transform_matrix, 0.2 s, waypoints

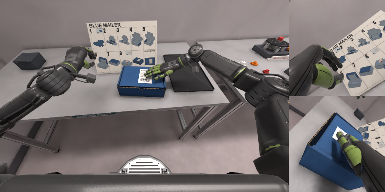R 546 -105 873, -2 19 -98, 6 98 19, 29, tips 56 104 74, 27 143 97, 4 153 102, -17 145 97, -40 122 85. L 539 248 1017, 72 -4 -70, -70 4 -72, 12, tips 15 -33 124, 24 -60 125, 6 -60 125, -10 -40 66, -21 -39 59. Base. Head 0 52. Camera 98 0 1309, 61 0 -79, 0 -100 0
right matrix: -0.998 0.062 -0.015 0.546 0.058 0.980 0.191 -0.105 0.027 0.189 -0.982 0.873; gripper: 0.029; thumb: 0.056 0.104 0.074; index: 0.027 0.143 0.097; middle: 0.004 0.153 0.102; ring: -0.017 0.145 0.097; little: -0.040 0.122 0.085
left matrix: -0.060 -0.696 0.716 0.539 -0.998 0.041 -0.043 0.248 0.001 -0.717 -0.697 1.017; gripper: 0.012; thumb: 0.015 -0.033 0.124; index: 0.024 -0.060 0.125; middle: 0.006 -0.060 0.125; ring: -0.010 -0.040 0.066; little: -0.021 -0.039 0.059
base: 0.000 0.000 0.000
head: -0.001 0.908

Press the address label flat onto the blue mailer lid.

right matrix: -0.998 0.062 -0.016 0.546 0.058 0.980 0.193 -0.104 0.028 0.192 -0.981 0.865; little: -0.040 0.123 0.085
left matrix: -0.059 -0.695 0.716 0.539 -0.998 0.041 -0.043 0.247 0.000 -0.718 -0.697 1.017; thumb: 0.016 -0.034 0.124; index: 0.023 -0.060 0.125
